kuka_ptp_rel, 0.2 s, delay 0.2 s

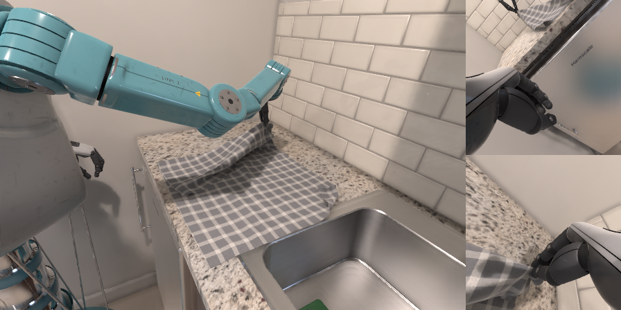R joints 58 43 -20 54 64 -63 -45, 634 -477 1026, 19 -12 -97, 88 46 12, 0, tips 14 39 124, 22 48 125, 6 42 123. L joints 1 27 -44 126 13 -56 5, 308 32 861, 12 -13 -98, -66 73 -18, 10, tips 15 -34 124, 21 -59 125, 4 -60 125. Torso joints 376. Camera -243 -619 1324, 85 25 -46, 30 -95 5

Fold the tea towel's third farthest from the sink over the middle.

R: PTP_REL {A1 -1.42, A2 -2.31, A3 0.28, A4 -1.93, A5 -0.22, A6 4.90, A7 -2.29}
L: GRIP(9.9)
